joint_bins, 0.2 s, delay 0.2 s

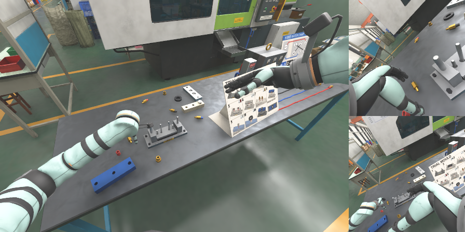R joints 67 74 -31 123 -102 72 -100, 428 -102 417, -18 86 -48, 92 -3 -40, 81, tips 13 -10 103, 18 89 104, 3 89 105. L joints 37 41 -34 108 60 -125 123, 509 248 97, 1 -1 -100, -79 -61 0, 70, tips 13 2 105, 18 -81 106, 4 -81 106. Torso joints 279. Base. Camera 125 9 612, 72 8 -69, 10 -99 -1

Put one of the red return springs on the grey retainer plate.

128 128 128 127 128 128 127 255 128 128 128 128 128 128 128 128 128 113 140 131 133 119 146 121 222 128 128 128 128 128 128 128 128 128 128 128 128 128
